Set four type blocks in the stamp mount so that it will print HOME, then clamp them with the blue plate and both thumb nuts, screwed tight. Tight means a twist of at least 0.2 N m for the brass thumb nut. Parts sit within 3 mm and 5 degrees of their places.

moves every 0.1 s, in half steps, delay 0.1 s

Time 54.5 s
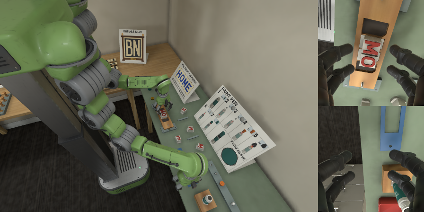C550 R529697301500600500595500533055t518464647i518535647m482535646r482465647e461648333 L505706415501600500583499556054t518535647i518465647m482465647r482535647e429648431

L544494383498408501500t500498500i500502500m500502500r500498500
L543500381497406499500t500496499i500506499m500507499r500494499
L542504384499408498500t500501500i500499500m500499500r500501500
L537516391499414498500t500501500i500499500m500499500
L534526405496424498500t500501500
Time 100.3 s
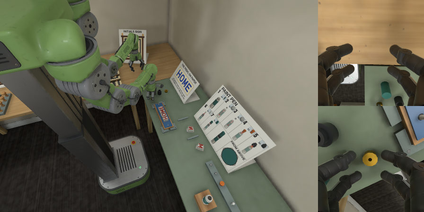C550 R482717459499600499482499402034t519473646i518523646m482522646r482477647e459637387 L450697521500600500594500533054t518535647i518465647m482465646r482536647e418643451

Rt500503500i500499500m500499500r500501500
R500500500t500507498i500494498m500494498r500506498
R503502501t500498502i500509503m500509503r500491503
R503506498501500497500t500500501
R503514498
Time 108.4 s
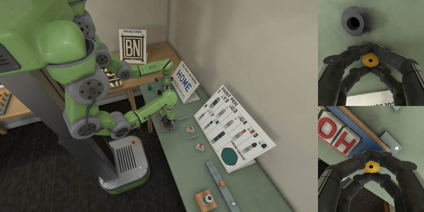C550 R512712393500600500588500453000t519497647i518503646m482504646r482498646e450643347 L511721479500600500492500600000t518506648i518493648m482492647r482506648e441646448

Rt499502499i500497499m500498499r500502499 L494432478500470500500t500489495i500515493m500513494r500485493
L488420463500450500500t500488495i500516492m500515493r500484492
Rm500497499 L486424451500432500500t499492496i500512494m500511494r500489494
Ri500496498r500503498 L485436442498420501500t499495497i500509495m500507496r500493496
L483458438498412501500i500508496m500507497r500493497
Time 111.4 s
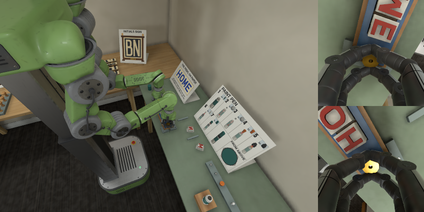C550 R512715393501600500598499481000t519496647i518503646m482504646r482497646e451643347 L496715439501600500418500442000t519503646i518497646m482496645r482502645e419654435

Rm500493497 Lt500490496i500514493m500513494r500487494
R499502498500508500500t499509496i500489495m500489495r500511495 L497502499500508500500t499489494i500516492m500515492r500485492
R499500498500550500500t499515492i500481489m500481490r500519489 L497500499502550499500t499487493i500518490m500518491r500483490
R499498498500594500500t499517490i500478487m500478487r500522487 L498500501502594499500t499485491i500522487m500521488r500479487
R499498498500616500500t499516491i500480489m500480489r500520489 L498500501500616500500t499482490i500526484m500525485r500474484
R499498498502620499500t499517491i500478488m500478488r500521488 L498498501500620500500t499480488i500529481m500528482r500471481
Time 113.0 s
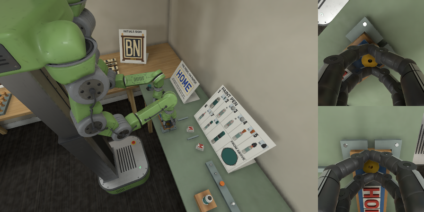C550 R512715393500600500403500477000t519494648i518503646m482506647r482500645e450648347 L496715439501600499550500587000t519501645i518493648m482498644r482504646e419652435

R499500498500620500500 L497500499502620499500
R499500498500618500500m500462472 L496500500502618499500i500541470
R499500498500618500500 L497500502502618499500
R497500499500618500500 L497500502502618499500
R497500499500620500500t499529481i500466474 L497500502503620501500
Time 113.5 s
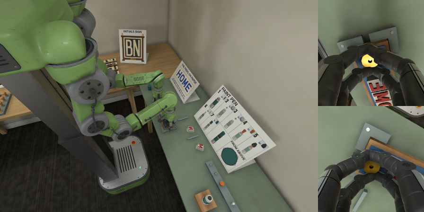C550 R512715393500600500437500577000t520495647i518502645m482507647r482501644e450650347 L496715439501600500600499493000t519498644i518492648m482498644r482504647e419651435

R499498498500620500500t499517490i500479488m500475486r500517490 L498500501501620502500r500461471
R499498498500618500500i500480488m500476486 L498500501500620500500
R499500498502618499500i500479488m500474486 L498498501499618498500r500460470
R499500498502620499500t499520488i500477485m500470482r500521487 L498500501502618499500
R499500498500620500500t499530481i500466475m500460471r500531477 L498500501502618499500t499479486i500542470m500531478r500460470
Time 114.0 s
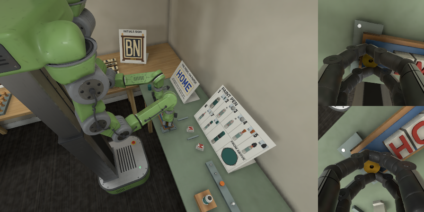C550 R512715393500600500542500591000t520494647i518501645m482508648r482501644e450651347 L496715439501600499537499407000t519498644i518491649m482498644r482506648e419650435

R499500498500618500500t499522487i500475484m500469480r500522485 L498498501502618499500t499487491i500533478m500522486r500469479
R499498498500602500500t499510494i500491495m500485492r500506496 L498498501500604500500t499498499i500518491m500508497r500485492
R499494498500520500500t499495499i500510502m500503499r500488503 L499494498500522500500t499513502i500499497m500491502r500504498
R500490500500430500500t499491499i500515502m500509499r500482503 L499490498500430500500t499517503i500493498m500485503r500509498
R500486500500388500500 L499486498500388500500t499516502
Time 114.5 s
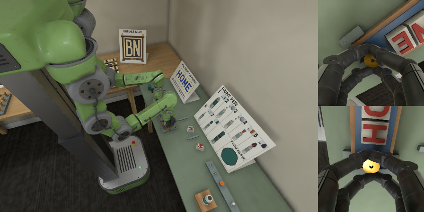C550 R512715393500600500586500550000t519491647i518505645m482507646r482497645e450652347 L496715440501600500477500403000t519504645i518494646m482495645r482509647e419649435

R497488499500382500500i500511501m500509501r500487501 L499488498500382500500t500512502i500490501r500508500
R496496498500382500500i500504500m500504500r500495500 L497494499498382501500t500504500i500496500r500504500
R497498499500382500500m500501500r500499500 L498498501499382498500t500501500r500501500
R500498500500382500500 L498500501500380500500t500498500
R498500501500382500500 L499500498500382500500
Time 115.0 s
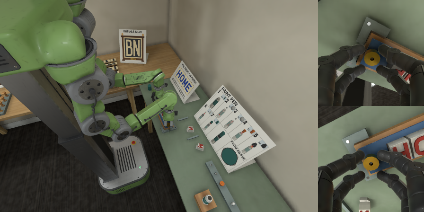C550 R512713393500600500494500600017t519484647i518517647m482517646r482482646e450651347 L496713440501600500577499436019t518518647i518483647m482484647r482517646e419650435

R498500501499380498500 L499498498500382500500t500499500
R497498499499380498500 L499498498500380500500
R497498499498382501500 L499498498500380500500
R499500498500382500500 L497500499498382501500
R500500500500382500500 L498500501497382499500
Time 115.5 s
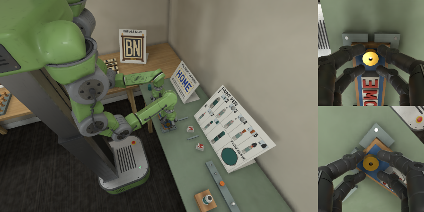C550 R512713393500600500407500538017t519484647i518517647m482517646r482483646e450649347 L496713439500600500591500542017t518516647i518483646m482483647r482517646e419651435

R500500500499382498500 L498500501500382500500
R497498499499382498500 L499498498500382500500
R497498499500382500500e500486500 L499498498500382500500e500504500
R498498501500382500500 L499498498500382500500
R499500498500382500500 L497500499498382501500
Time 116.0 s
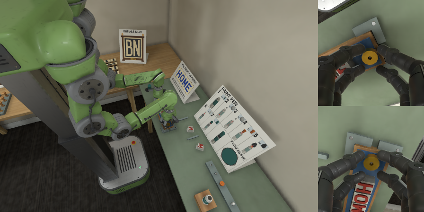C550 R512713393500600500425500433017t519484647i518517647m482517646r482483646e450647347 L496713439500600500502500600017t518516647i518483646m482483647r482517646e419652435

R499500498500380500500 L500500500499382498500
R497498499500382500500 L498500501500382500500
R497498499500382500500 L498498501500382500500
R499500498500382500500 L498498501499382498500
R499504498500380500500 L499504498499380498500
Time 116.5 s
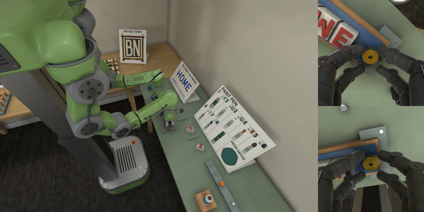C550 R512713393500600500528500404017t519484647i518517647m482517646r482483646e451645347 L496713440501600500411500546017t518516647i518483646m482483647r482517646e419653435

R498508501502380499500t500503500i500497500m500498500r500502500 L499508498498380501500t500497500i500503500m500503500r500498500
R498510501502382499500t500505500i500495500m500495500r500505500 L497510499498382501500t500495500i500505500m500506500r500496500
R500506500499390498500t500505500 L498508501499390498500t500495500r500496500
R499504498499432498500t500505500i500495500m500495500r500505500 L499504498499430498500t500495500i500505500m500506500r500495500
R497500499500476500500t500505500i500495500m500495500r500505500 L499500498t500499500i500505500m500506500r500495500
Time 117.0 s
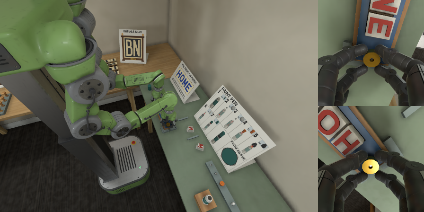C550 R512715393500600500597499476008t519488647i518513647m482513646r482487647e451643347 L496715439501600500416500446009t518512647i518487647m482488647r482513646e419654435

Rt500505500i500495500m500495500r500505500 Lt500501500i500505500m500506500r500495500
Rt500505500i500495500m500495500r500505500 Lt500501500i500505500m500505500r500495500
Ri500495500m500495500r500505500 Li500505500r500495500
Rt500506498i500492497m500492497r500508497 Lt500498499i500502499m500503498r500499499
Rt500517491i500477488m500478488r500522488 Lt500488495i500514493m500516492r500486493
R498500501t500522487i500471482m500471482r500529482 L497500502t500480490i500525484m500527483r500474484
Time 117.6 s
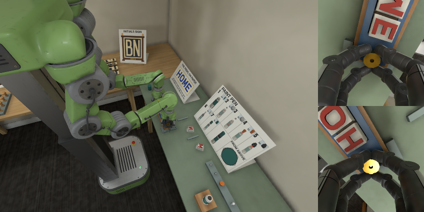C550 R512715393500600500598500480000t519494647i518507647m482507647r482493647e451643347 L496715439501600499418500442003t518512647i518493647m482494647r482508647e419654435

Rt500521488 Lt500480490i500528483m500529482r500471483
Ri500475484m500475485r500524485 Li500527483m500528482r500471483
Rt499519489i500473483m500474484r500526484 Lt500482489i500529480m500530479r500468480
Rt498518490i500475485m500475485r500524486 Lt500480487i500532477m500533475r500466476
Lt500479487i500534476m500534474r500465475
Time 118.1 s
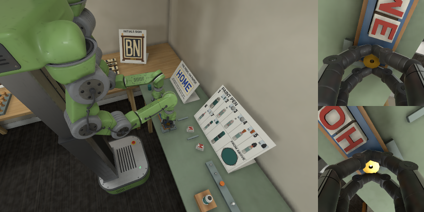C550 R512715393500600500598500480000t520497646i518504645m482503645r482497645e451643347 L496716440501600499418500442000t519506644i518495645m482497646r482507646e418654435

R499498498500526500500 L497498499500526500500t499479487m500535474r500464475
R499498498500574500500m500476485r500523486 L497498499502574499500m500533476r500466476
R497500499500606500500t499519489i500474484m500474484r500524485 L497498499502606499500
R497500499500616500500t499521488i500472483m500472482r500526484 L497498499503618501500
R497500499502620499500t499522487i500471481m500471481r500526483 L497498502501620502500r500465475
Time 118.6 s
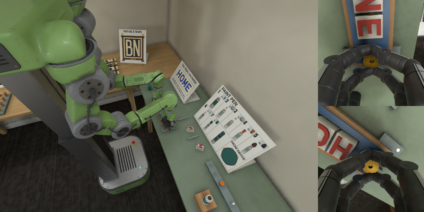C550 R512715393500600500578500438000t520496647i518504646m482504646r482498645e451644347 L496716439501600500401501485000t519503643i518496645m482500644r482506646e418654435

R499500498502620499500t498526483i500465476m500465475r500531478 L497498502500620500500i500534475
R500500500500618500500t498528482i500464474m500463473r500533476 L497498502502620499500
R498498501500618500500m500464473 L497498502502620499500
R498498501500620500500t499524485i500468479m500468478r500527481 L498500501501620502500r500464474
R500498500500620500500t499523486i500469480m500468479r500527482 L498500501503620501500
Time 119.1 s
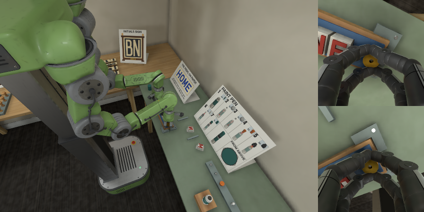C550 R512715393500600500479500402000t520496647i518505646m482505647r482499644e450646347 L496716439501600500443501582000t519503643i518494646m482500644r482507646e418653435

R500498500500618500500t499528482i500464474m500463473r500532477 L499498503502620499500
R500498500500618500500m500462472 L497498502500620500500
R500498500500620500500 L498500501502620499500
R502498499500620500500 L498500501502620499500
R502498499500618500500t498522486i500470480m500469479r500525483 L498498501502620499500
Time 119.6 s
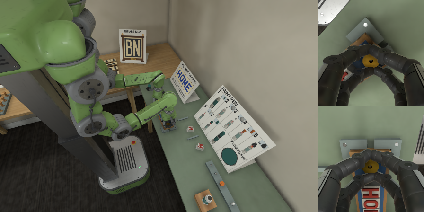C550 R512716393500600500403500477000t520496647i518505646m482506647r482500644e450648347 L496716439501600500549500587000t519503643i518494646m482501644r482508647e419652435

R501498497500618500500 L498500501502620499500r500462473
R499498498500620500500t498524485i500468479m500466477r500526482 L498500501502620499500
R499500498500620500500t499528482i500463474m500461472r500530478 L498498501500620500500
R499500498500618500500 L498498501500620500500
R499498498500618500500t499526483i500465476m500463474r500528480 L498498501502618499500
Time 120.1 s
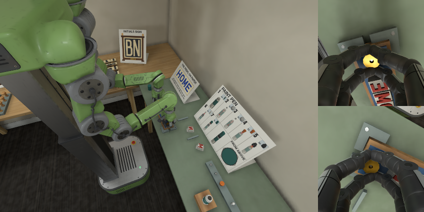C550 R512716394500600500437500578000t520496647i518505646m482507647r482501643e450650347 L496716439501600500600499493000t519503643i518494646m482502643r482508647e419651435

R499498498500618500500t499525484m500464475 L498498501502618499500
R499500498500618500500i500466476 L498500501500620500500
R499500498500620500500m500463474 L497500499500620500500
R499498498502620499500 L497498499502618499500
R499498498502620499500t498523486i500469480m500465477r500525484 L499500498502618499500t500483490i500533477m500527481r500464475e500500500
